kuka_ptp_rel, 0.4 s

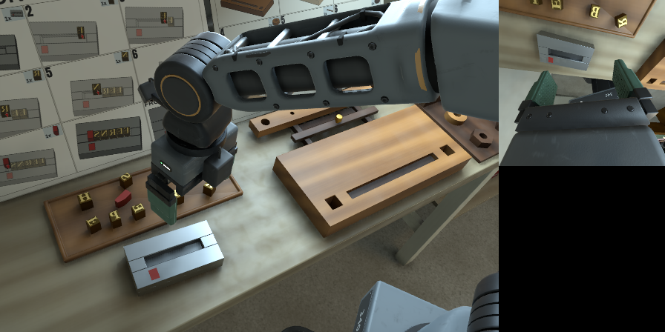R joints 6 15 109 0 56 10, 473 -45 915, 0 0 -100, -28 -96 0, 94. Torso joints 405. Camera 332 273 1389, 14 -63 -76, -91 -39 15

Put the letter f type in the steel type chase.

PTP_REL {A1 -1.96, A2 1.31, A3 0.06, A4 -0.12, A5 -1.35, A6 1.30}
